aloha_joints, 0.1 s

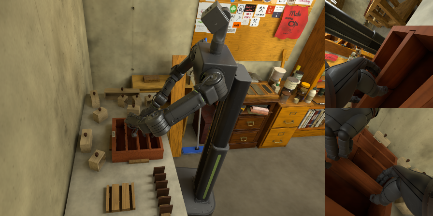R joints 25 31 -75 108 0 -68 70, 390 -43 71, -4 2 -100, 98 18 -3, 30, tips 13 18 105, 20 61 105, 5 61 105, -8 34 55, -18 33 50. L joints 60 28 -104 77 113 -69 -138, 362 78 70, 0 -28 -96, 99 16 -5, 30, tips 13 -18 105, 20 -61 105, 6 -61 105, -8 -34 55, -18 -33 50. Torso joints 940. Base. Camera 338 1079 1068, -3 -79 -61, -100 -2 9
[1.043, 0.482, -1.812, 1.352, 1.968, -1.197, -2.405, 0.38, 0.013, -0.018, 0.105, 0.020, -0.061, 0.105, 0.006, -0.061, 0.105, -0.008, -0.034, 0.055, -0.018, -0.033, 0.050, 0.444, 0.542, -1.317, 1.877, -0.002, -1.193, 1.224, 0.38, 0.013, 0.018, 0.105, 0.020, 0.061, 0.105, 0.005, 0.061, 0.105, -0.008, 0.034, 0.055, -0.018, 0.033, 0.050, 0.940, 0.000, 0.000, 0.000]

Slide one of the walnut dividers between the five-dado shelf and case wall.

[1.077, 0.513, -1.804, 1.426, 1.968, -1.208, -2.357, 0.38, 0.013, -0.017, 0.105, 0.020, -0.061, 0.105, 0.006, -0.061, 0.105, -0.008, -0.034, 0.055, -0.018, -0.033, 0.050, 0.460, 0.556, -1.302, 1.946, 0.027, -1.253, 1.207, 0.38, 0.013, 0.017, 0.104, 0.020, 0.061, 0.105, 0.006, 0.061, 0.105, -0.008, 0.034, 0.055, -0.018, 0.033, 0.050, 0.940, 0.000, 0.000, 0.000]
